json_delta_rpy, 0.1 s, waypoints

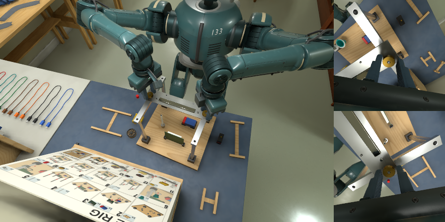R 421 -122 260, 1 -1 -100, 91 -41 1, 31. L 442 102 259, 0 1 -100, 79 61 1, 31. Base. Camera 775 105 805, -47 -22 -86, -32 94 -6

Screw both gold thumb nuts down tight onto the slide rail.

{"right": {"position": {"x": -0.7, "y": 0.5, "z": 0.2}, "rotation": {"roll": 0.0, "pitch": 0.0, "yaw": 28.5}}, "left": {"position": {"x": 0.0, "y": 0.0, "z": 2.0}, "rotation": {"roll": -0.4, "pitch": -0.6, "yaw": 28.0}}, "base": {"forward": 0.0, "left": 0.3, "turn_left": 0.0}}
